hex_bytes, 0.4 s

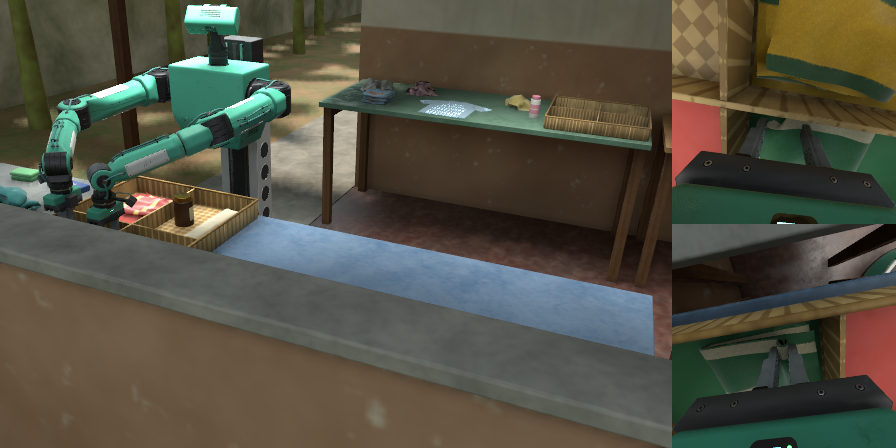R -815 865 1835, 1 100 -1, 40 0 92, 13. L -669 882 1780, 0 100 1, -39 1 -92, 47. Base. Camera 903, 1 41 91, 100 -2 0

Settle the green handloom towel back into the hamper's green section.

80080F7D7800800800EBA800800800800800800928800800800
